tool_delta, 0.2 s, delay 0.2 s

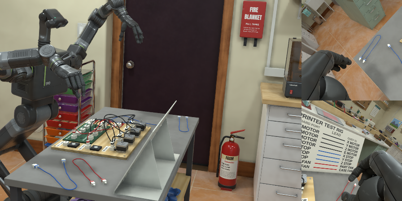R -263 393 1571, 37 91 -18, 63 -39 -67, 12, tips 15 28 124, 15 66 125, 7 43 74, -10 40 66, -22 39 59. L -105 236 2225, 0 100 0, -88 0 48, 96, tips 15 12 123, 21 -106 124, 4 -106 125, -13 -107 122, -28 -104 102. Base. Camera 1498, 1 25 97, 100 -5 0

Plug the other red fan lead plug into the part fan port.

R501500500500500500499t501500500i500500500m500500500r500500500l500500500 L499499500500500500500 B501398501
